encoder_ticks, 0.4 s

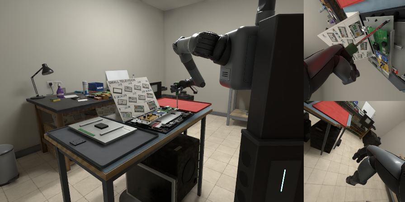R joints -36 105 4 84 -27 44 103, 469 -517 183, 0 0 -100, 84 54 0, 63, tips 16 7 123, 27 86 125, 6 86 125, -16 86 121. L joints 95 36 -126 84 89 -115 70, 501 321 178, -80 58 -15, -60 -77 21, 0, tips 23 -35 94, 24 -41 68, 6 -39 65, -13 -37 59. Torso joints 736. Base. Camera -683 454 370, 98 1 -22, 1 -100 -1
1639,3240,2090,2999,1741,2552,3221,63,16,7,123,27,86,125,6,86,125,-16,86,121,3124,2460,615,3003,3065,741,2849,0,23,-35,94,24,-41,68,6,-39,65,-13,-37,59,736,0,0,2048

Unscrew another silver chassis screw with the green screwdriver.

1655,3249,2063,3002,1760,2544,3209,62,17,8,123,27,85,125,6,87,125,-16,86,121,3126,2412,580,2924,3170,742,2853,0,23,-36,94,24,-41,66,6,-41,62,-13,-37,56,739,0,0,2048
